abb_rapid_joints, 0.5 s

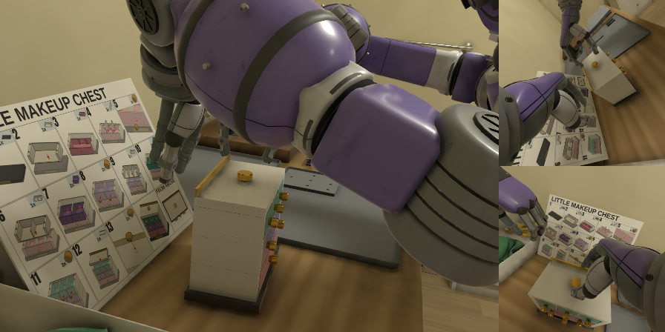R joints 128 16 -82 114 58 -83 105, 473 128 211, -1 37 -93, 100 3 0, 32, tips 15 15 125, 15 79 126, 6 44 74, -10 40 66. L joints 117 70 -63 94 114 -82 -58, 516 297 228, 20 4 -98, -17 99 0, 24, tips 15 -27 124, 21 -66 126, 4 -66 126, -13 -66 121. Torso joints 333. Base. Camera 280 816 426, 25 -92 -32, -95 -29 9
T_ROB_R: MoveAbsJ [127.6,15.6,-81.7,114.1,58.3,-82.7,105.0], vmax, fine, tool0;
T_ROB_R: g_MoveTo 32.0;
T_ROB_R: Set_thumb [14.8,14.5,124.8];
T_ROB_R: Set_index [14.8,79.3,125.7];
T_ROB_R: Set_middle [5.8,43.7,73.9];
T_ROB_R: Set_ring [-10.1,40.1,65.6];
T_ROB_L: MoveAbsJ [117.2,69.5,-63.4,93.8,113.8,-81.5,-57.5], vmax, fine, tool0;
T_ROB_L: g_MoveTo 23.8;
T_ROB_L: Set_thumb [14.5,-27.3,124.2];
T_ROB_L: Set_index [21.2,-66.3,125.6];
T_ROB_L: Set_middle [3.9,-66.0,125.6];
T_ROB_L: Set_ring [-13.0,-66.4,121.5];
Set_torso [333.5];
Set_base [0.0,0.0,0.0];

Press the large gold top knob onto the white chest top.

T_ROB_R: MoveAbsJ [128.7,15.8,-80.3,113.9,60.0,-83.5,104.1], vmax, fine, tool0;
T_ROB_R: g_MoveTo 32.2;
T_ROB_R: Set_index [14.8,79.1,125.8];
T_ROB_R: Set_middle [5.7,43.9,73.7];
T_ROB_R: Set_ring [-10.2,40.3,65.3];
T_ROB_L: Set_thumb [14.6,-27.4,124.2];
T_ROB_L: Set_middle [3.8,-65.9,125.6];
T_ROB_L: Set_ring [-13.0,-66.5,121.4];
Set_base [-0.1,0.0,0.0];
